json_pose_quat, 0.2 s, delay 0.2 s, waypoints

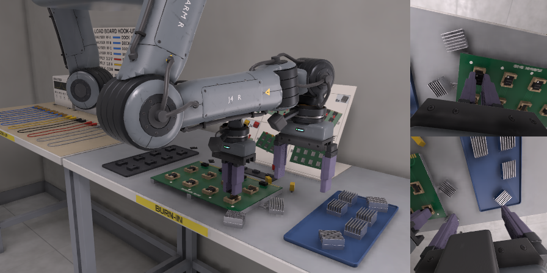R 247 -304 123, 0 0 -100, 0 -100 0, 94. L 243 -128 51, 0 0 -100, 0 100 0, 16. Base. Camera -408 -631 403, 71 65 -26, 68 -74 1
{"right": {"position": [0.247, -0.304, 0.123], "rotation": [0.000, 1.000, 0.000, 0.000], "gripper": 0.094}, "left": {"position": [0.243, -0.128, 0.051], "rotation": [0.002, 0.000, -1.000, 0.001], "gripper": 0.016}, "base": [0.000, 0.000, 0.000]}

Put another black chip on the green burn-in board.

{"left": {"position": [0.241, -0.128, 0.046], "rotation": [0.002, 0.004, -1.000, -0.002], "gripper": 0.012}}
